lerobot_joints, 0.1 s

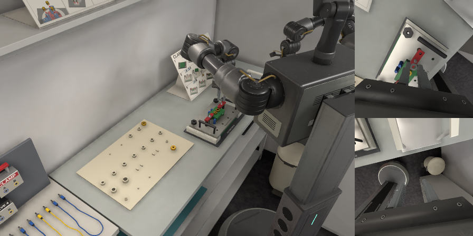R joints 108 37 -116 127 -70 3 -33, 428 -253 200, 0 0 -100, 50 -87 0, 44. L joints 95 8 -111 93 -70 3 -45, 508 69 135, 0 0 -100, -65 -76 0, 19. Torso joints 853. Base. Camera -552 832 1043, 70 -33 -63, -43 -90 0
{"right_j1.pos": 108.2, "right_j2.pos": 37.2, "right_j3.pos": -116.1, "right_j4.pos": 126.9, "right_j5.pos": -69.8, "right_j6.pos": 2.9, "right_j7.pos": -33.1, "right_grip.pos": 40, "left_j1.pos": 94.7, "left_j2.pos": 7.8, "left_j3.pos": -110.5, "left_j4.pos": 93.1, "left_j5.pos": -70.1, "left_j6.pos": 3.5, "left_j7.pos": -45.3, "left_grip.pos": 17, "t1.pos": 853.2, "forward.pos": 0.0, "left.pos": 0.0, "turn_left.pos": 0.0}

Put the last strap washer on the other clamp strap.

{"right_j1.pos": 108.3, "right_j2.pos": 37.1, "right_j3.pos": -116.0, "right_j4.pos": 126.9, "right_j5.pos": -69.8, "right_j6.pos": 3.1, "right_j7.pos": -33.0, "right_grip.pos": 40, "left_j1.pos": 93.9, "left_j2.pos": 7.0, "left_j3.pos": -110.9, "left_j4.pos": 91.8, "left_j5.pos": -69.4, "left_j6.pos": 3.1, "left_j7.pos": -45.6, "left_grip.pos": 0, "t1.pos": 852.8, "forward.pos": 0.0, "left.pos": 0.0, "turn_left.pos": 0.0}
